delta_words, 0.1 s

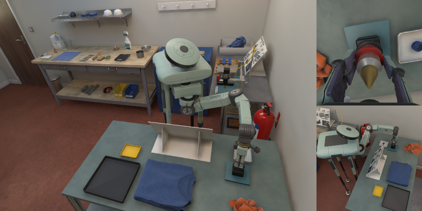R 378 1008 754, 0 100 0, 47 0 89, 54. Base. Camera 1977, -6 59 80, 99 11 0

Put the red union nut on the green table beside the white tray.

R left 1 ccw 27 close 13 B500500500
